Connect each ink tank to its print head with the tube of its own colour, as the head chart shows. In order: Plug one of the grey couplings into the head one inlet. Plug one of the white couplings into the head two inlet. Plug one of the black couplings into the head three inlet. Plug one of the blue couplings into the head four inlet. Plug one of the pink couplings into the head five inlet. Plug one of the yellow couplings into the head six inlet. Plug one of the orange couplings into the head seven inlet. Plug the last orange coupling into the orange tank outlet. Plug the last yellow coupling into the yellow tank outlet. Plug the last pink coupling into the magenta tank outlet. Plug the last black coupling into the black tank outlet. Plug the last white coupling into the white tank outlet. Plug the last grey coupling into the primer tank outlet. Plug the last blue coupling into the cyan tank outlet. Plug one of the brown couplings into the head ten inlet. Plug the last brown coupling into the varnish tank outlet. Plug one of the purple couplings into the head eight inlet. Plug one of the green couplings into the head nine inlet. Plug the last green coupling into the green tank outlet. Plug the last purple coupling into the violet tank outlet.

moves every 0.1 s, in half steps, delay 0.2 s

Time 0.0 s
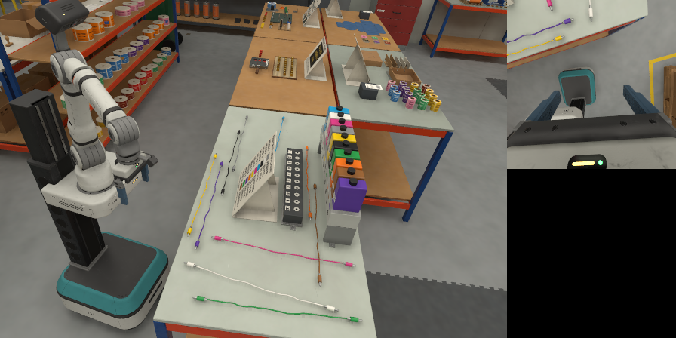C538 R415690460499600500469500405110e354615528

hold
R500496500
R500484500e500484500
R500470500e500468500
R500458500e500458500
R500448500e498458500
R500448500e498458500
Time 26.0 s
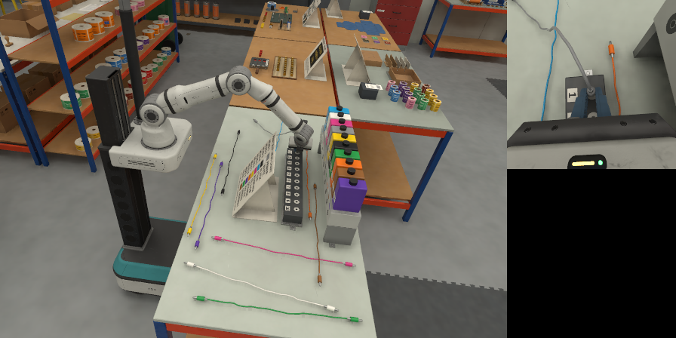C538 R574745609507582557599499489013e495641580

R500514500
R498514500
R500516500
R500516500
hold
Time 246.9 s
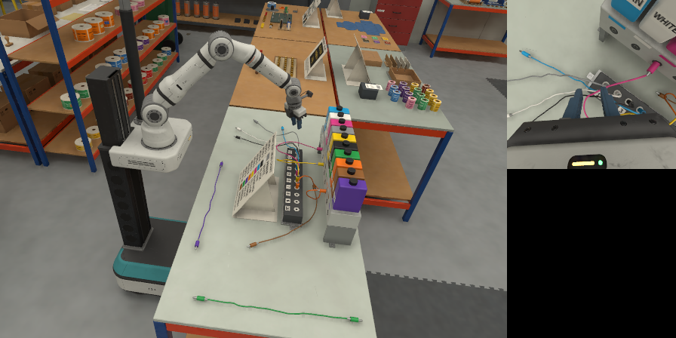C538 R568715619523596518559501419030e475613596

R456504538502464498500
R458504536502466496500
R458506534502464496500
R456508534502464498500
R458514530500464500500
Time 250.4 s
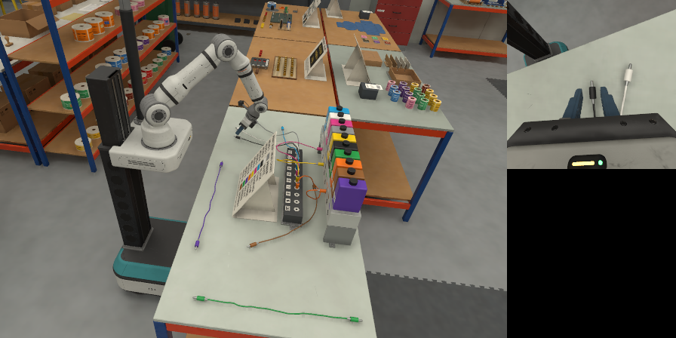C538 R496752656455587520539500592030e477624621

hold
hold
R500498500
hold
R500498500
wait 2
R500504500
R500512500
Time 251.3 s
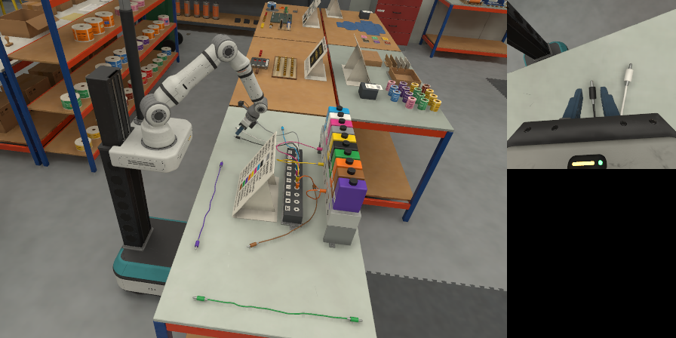C538 R496752656455587520539500592030e477624621

R500520500
R500526502
R500528502
R500528500
R500522500
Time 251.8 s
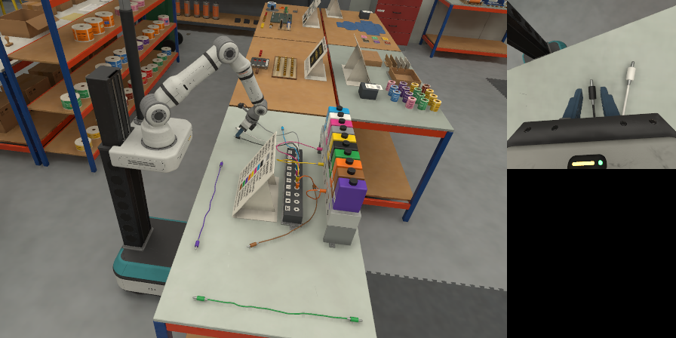C538 R496757656454587520539500592030e479628623

R500514500
R500506500
hold
hold
R500500500500502500469
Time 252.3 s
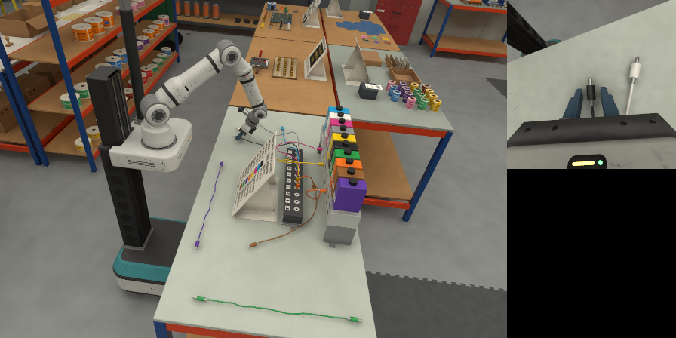C538 R496761656455587520539500592031e481630623

R500502500
R500502500500500500500
hold
hold
hold
R498502500
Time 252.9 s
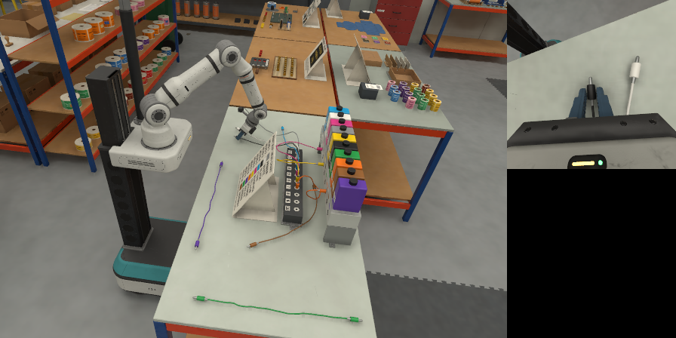C538 R496761656455587520540500592014e481630623

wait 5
R502490498500502498500
R506478496500504498500
R512458494498508496500
R518446492496512494500
R526444490494518494500
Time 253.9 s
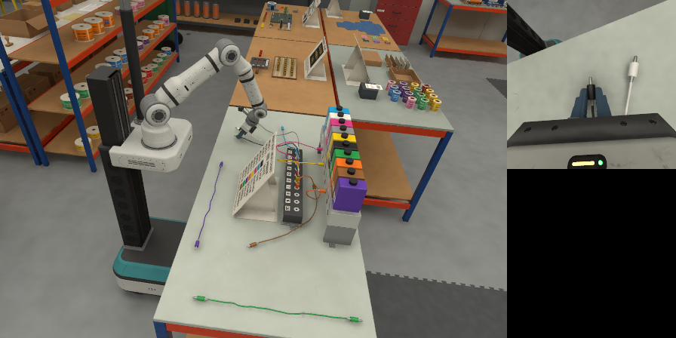C538 R497758655456587521542499591013e479626621

R532454488494526494500
R538466488494532494500
R540476488492534496500
R540480488492534496500
R538480488494534496500
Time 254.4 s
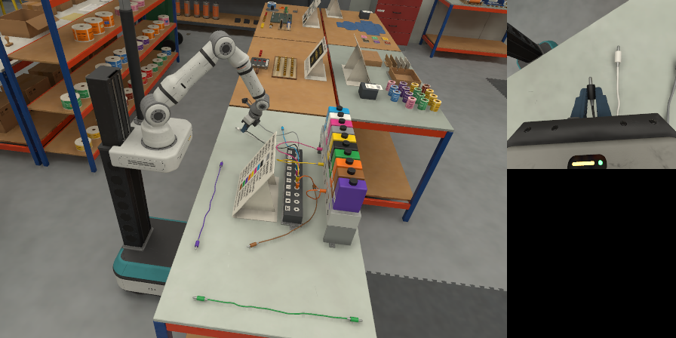C538 R506746652466591525561501579013e474618615

R538478486496534496500
R540478484496536496500
R540478484496536496500
R540476484496536496500
R538476482496536496500
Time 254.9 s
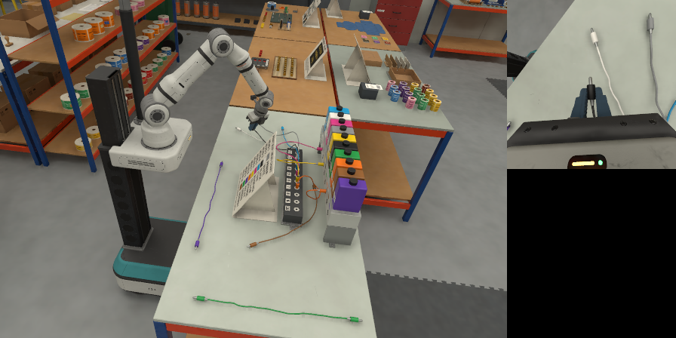C538 R516740648478593529584503555013e473614610

R538476480496536498500
R538476480498536498500
R536474480500536498500
R536474480500536498500
R536472478500536496500
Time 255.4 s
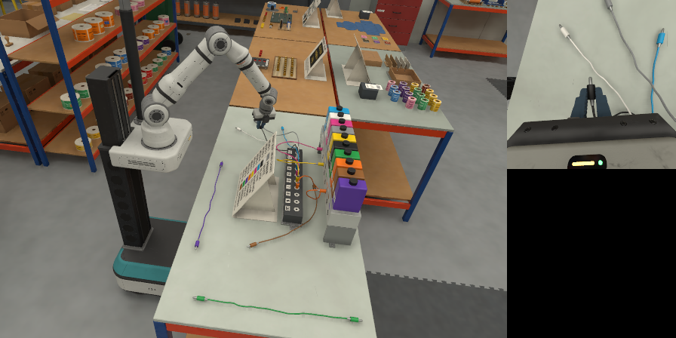C538 R527734643491594532597502523013e470611605

R536472476500536498500
R536474476500536498500
R536476476500536500500
R534478476500534502500
R534482474498534504500
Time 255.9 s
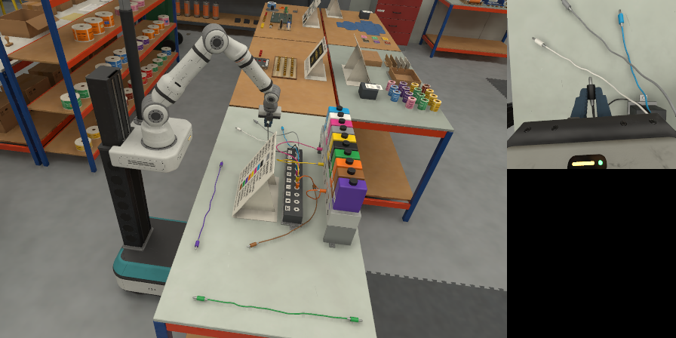C538 R536727637504594533599500489014e468608601

R536486474496534506500
R538488474496536508500
R538492472496536510500
R536492472494534508500
R534490472494534508500
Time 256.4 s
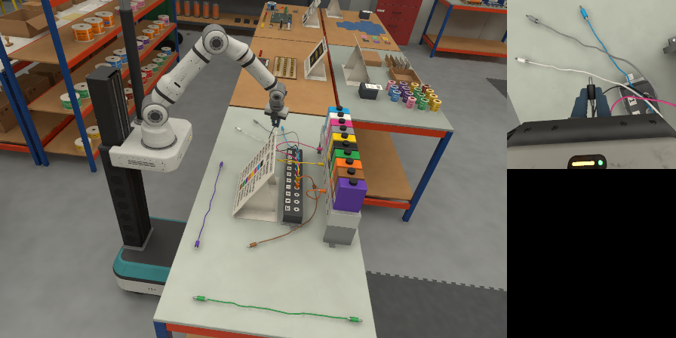C538 R546723629509595529590505457013e470609598

R534490472494534508500
R534490468494534506500
R534490466494536504500
R534490466494536504500
R532490466494534504500
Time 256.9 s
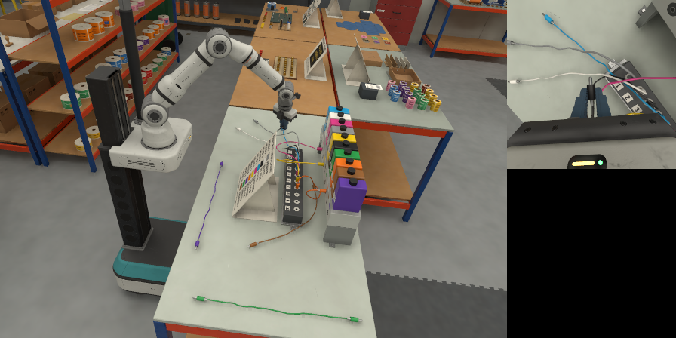C538 R555720621510597521571508430013e473611596

R530490466494534504500
R530488464494536502500
R528488464494536502500
R530488464494536502500
R530488462492536502500
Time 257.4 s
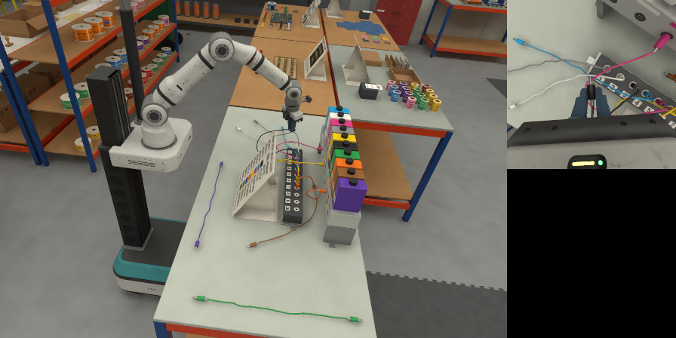C538 R564717611512599512544506410013e476614594

R528488460492534500500
R528488460494534498500
R530490450496530498500
R532494438496526498500
R531500422498522496500
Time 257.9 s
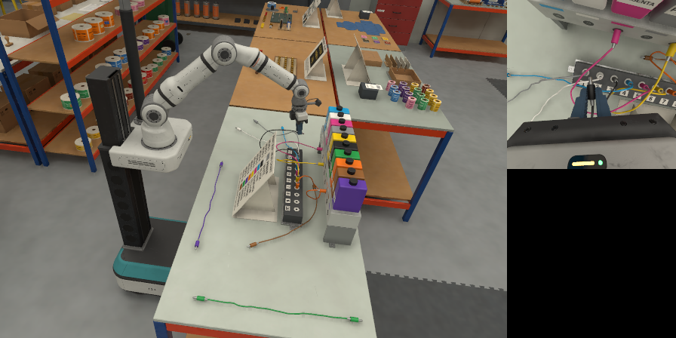C538 R572714600514599502512501401013e480617591

R529506412500516496500
R527508406500514496500
R525510404500512494500
R519514404498510494500
R515516406498508492500
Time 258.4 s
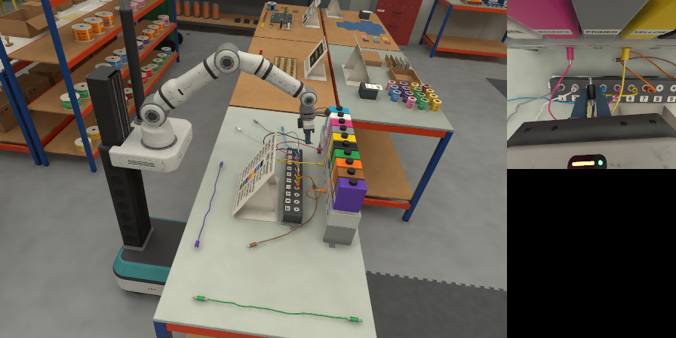C538 R579715578516599499495500400013e484622581

R511524412500506488500
R509532420500504484500
R508536436498504478500
R510540456498502472500
R510538472496500470500
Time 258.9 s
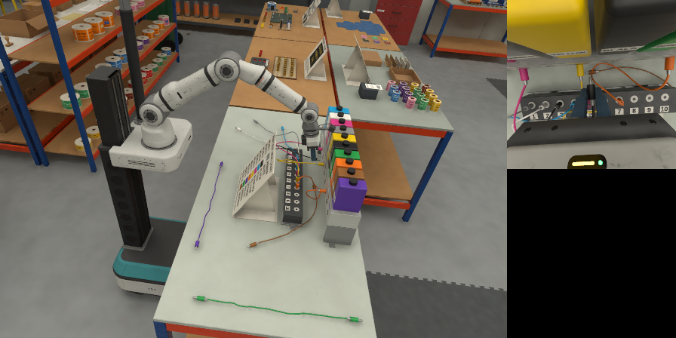C538 R583722554527596497489500401013e484625570

R508532482496500472500
R506520490496502478500
R504512494498502486500
R502506498
hold
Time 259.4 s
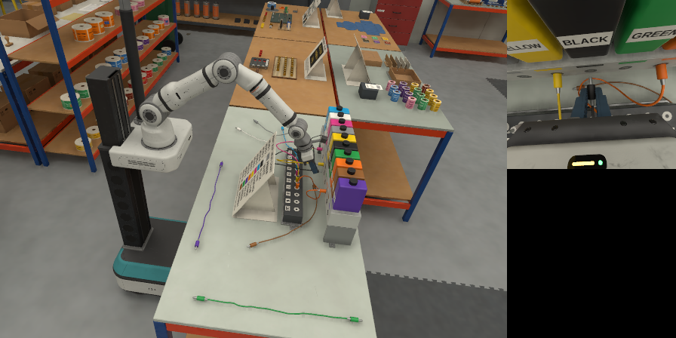C538 R585730548548587493488499401013e483624568

hold
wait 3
R500500500
R500502502
hold
hold
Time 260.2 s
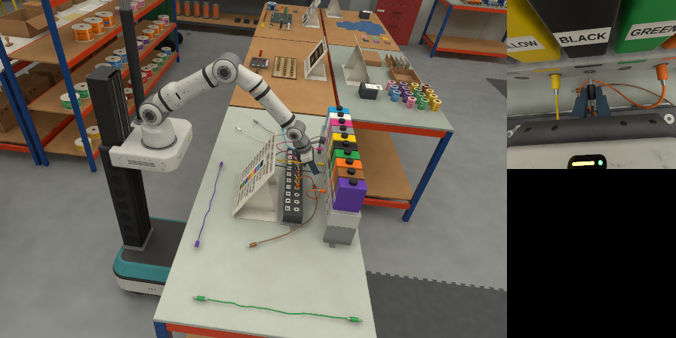C538 R585731547549587493488499401013e483624568

hold
R500498498
R504496498
R506496498
R506498500
R504498500
R502498500
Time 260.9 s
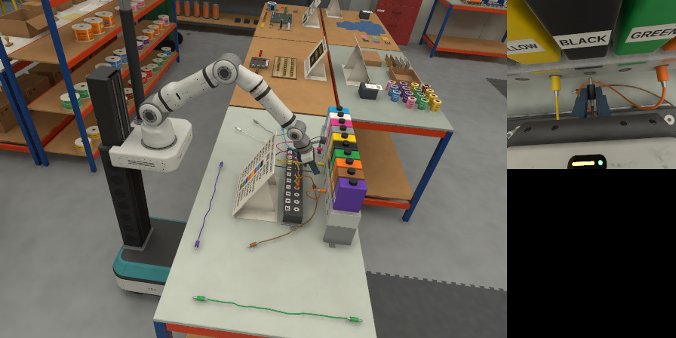C538 R586731547549587493488499401013e484625568

R502498500
R504500500
R506500500
R506500500
R506498498
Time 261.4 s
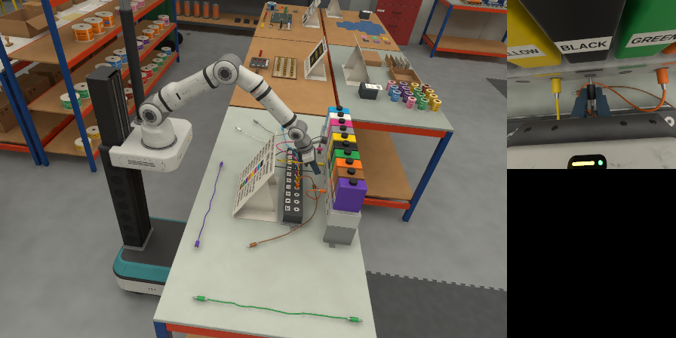C538 R587731547549587493488500401013e484626568

R506498498
R506498500
R506498500
R508498500
R508498500
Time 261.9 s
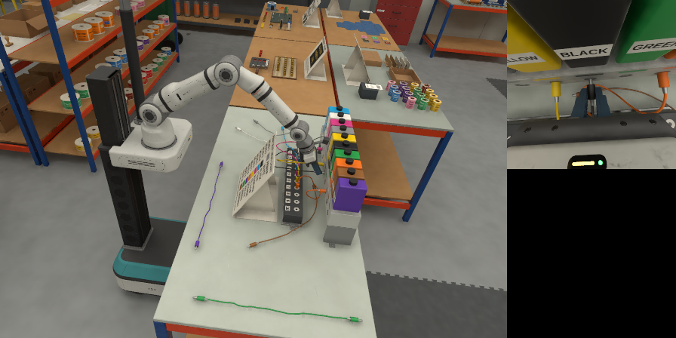C538 R589731547549587493487500401013e485627568

R510498500
R508498500
R510498500
R510498500
R512498500
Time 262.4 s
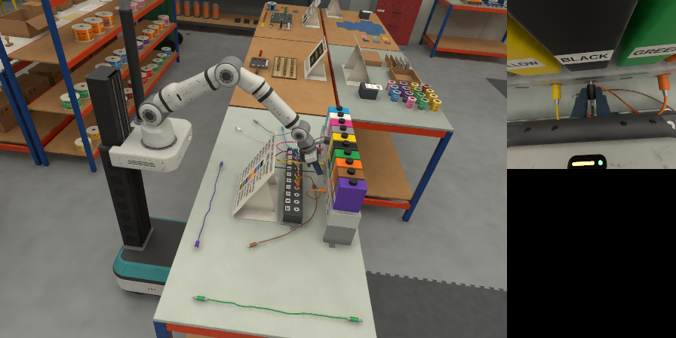C538 R590731547549587493487499401013e486628568

R514498498
hold
R512498500
hold
hold
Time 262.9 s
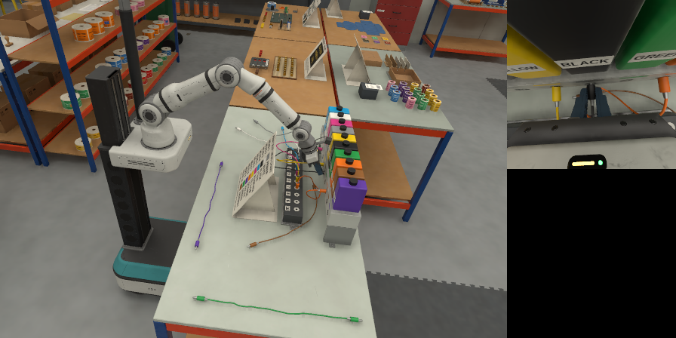C538 R591731547548587494488499401013e486628567

R506500500
R502500500
R500500500
R498500500
hold
hold
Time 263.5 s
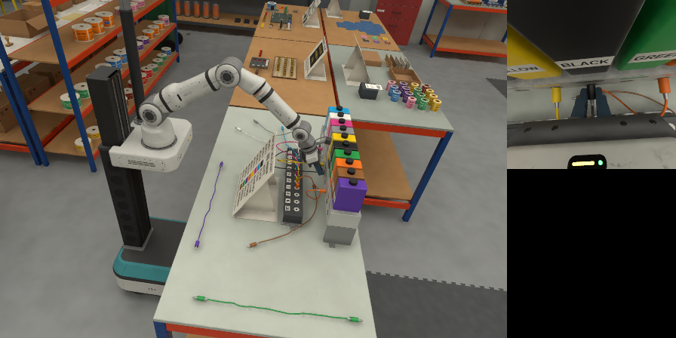C538 R591731547549587493488499401013e486628567

R498500500500500500517
hold
R498498500
hold
hold
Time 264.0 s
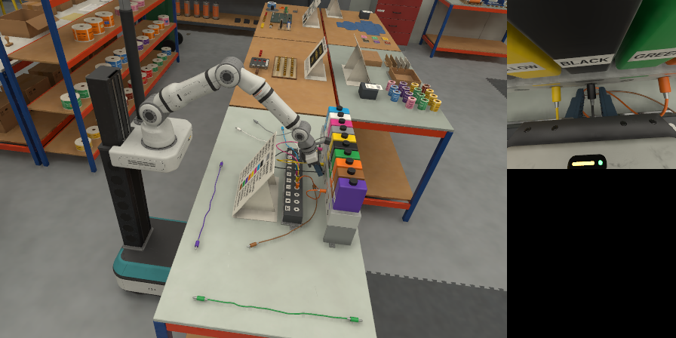C538 R591731547549587493488500401030e486628567

hold
R498488502500500502500
R496474502500500506500
R492452506502498510500
R490434512502496516500
R488420516502494522500
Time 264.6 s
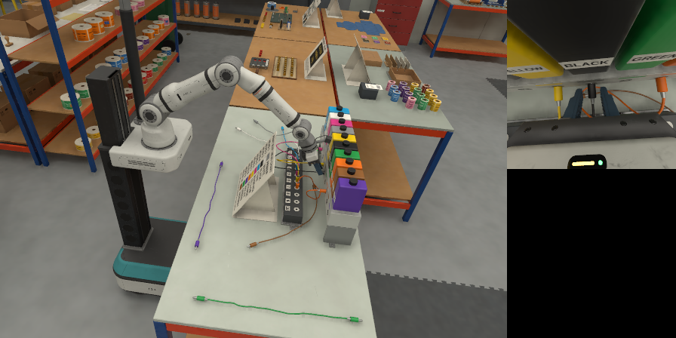C538 R590727547547588494488499401030e484625568

R486412520502494526500
R482414526502494526500
R478422534500492524500
R478444550500492520500
R480470566500492514500
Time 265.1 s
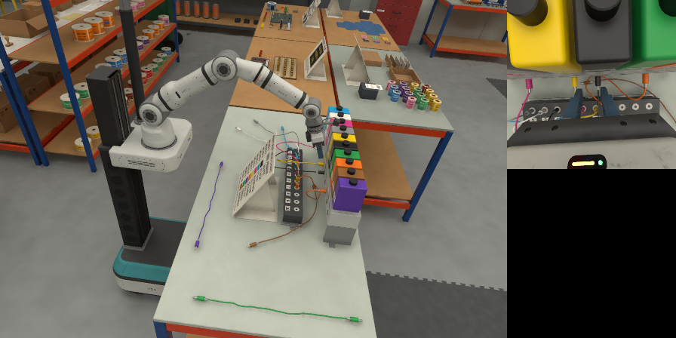C538 R586705553528596498493500400030e482621571

R481494580500492508500
R479508588500490504500
R477514592500490502500
R473518594500488502500
R471518590502484504500
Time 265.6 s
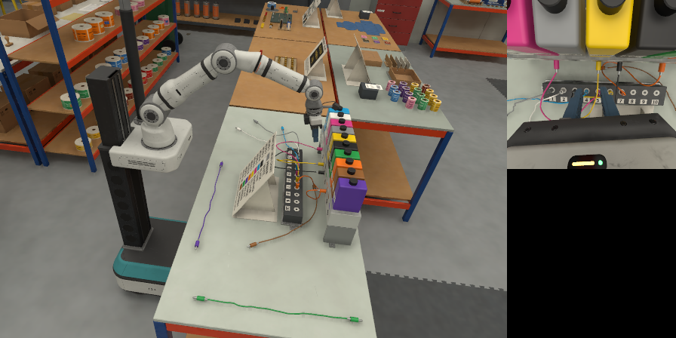C538 R581701573519598499502499400030e480617581

R471518582502480502500
R472518572504476500500
R472516564506472500500
R472514560506466500500
R472514556506464498500
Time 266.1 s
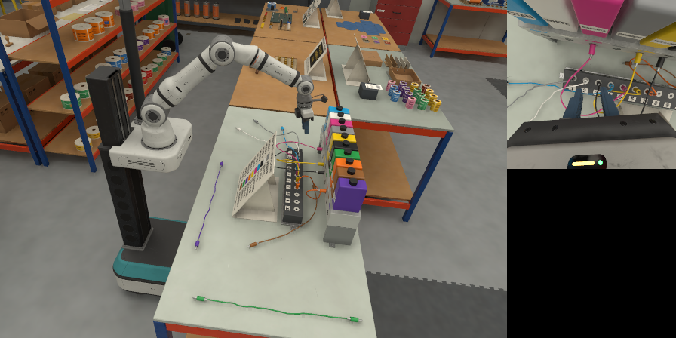C538 R574706595518598504520501402030e476614589

R472512556506464496500
R470512556506464496500
R470512556506464496500
R468512554504466496500
R468512552504466494500
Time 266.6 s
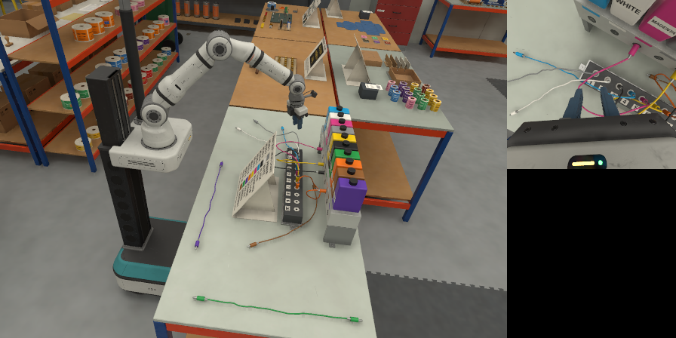C538 R566710611517597515551504414030e473611593

R466512550506464494500
R464514548506464492500
R462514548504464492500
R460512548504464492500
R460512548504466492500
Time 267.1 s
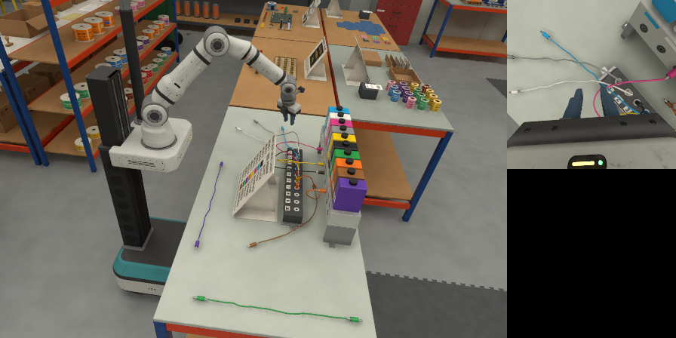C538 R557713625517595525577503436030e469608597

R458518546502466496500
R458522546500466498500
R458526548500464500500
R456528548502464502500
R454528548502464504500
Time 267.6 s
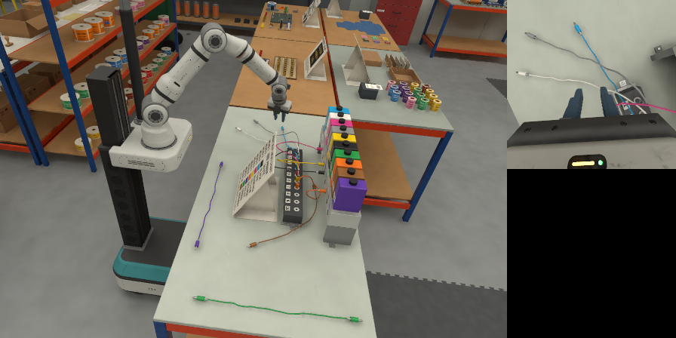C538 R547718638512594531593500464030e467607602

R454526548502464504500
R454524546502464502500
R452524544502464502500
R450526542504464502500
R448526542504464504500
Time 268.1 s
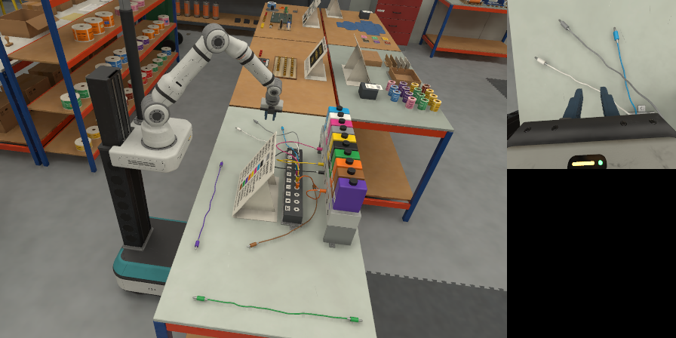C538 R535725651499594534600502498030e469610609

R448524540504464504500
R450524540506464502500
R448524536506464502500
R448522536506466502500
R446520534508466502500
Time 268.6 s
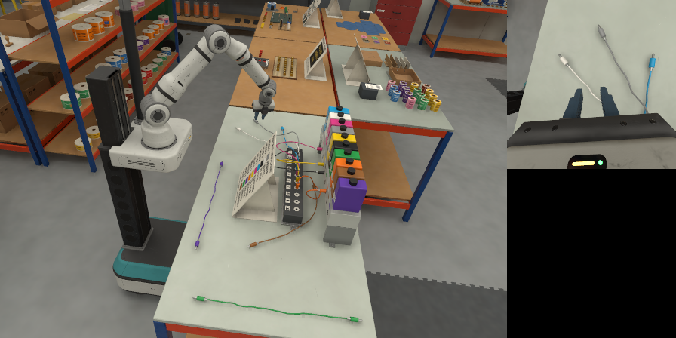C538 R521733663485592535595504532030e469613616

R446520534508464504500
R444520534510464504500
R444522534510466502500
R446528528510468502500
R454534522508472502500
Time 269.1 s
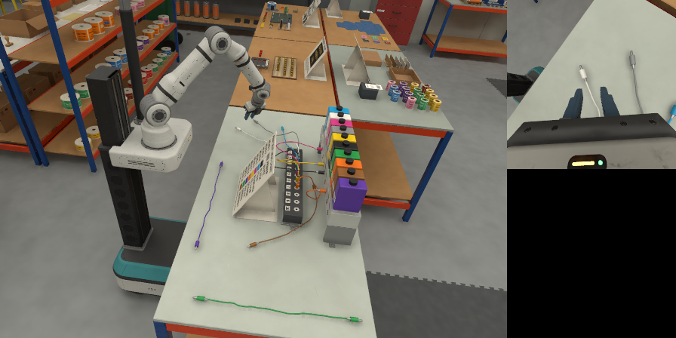C538 R506738673471589535579502561030e469617623

R470544516506482502500
R482552510504490502500
R492544504
R498530500
R500516498
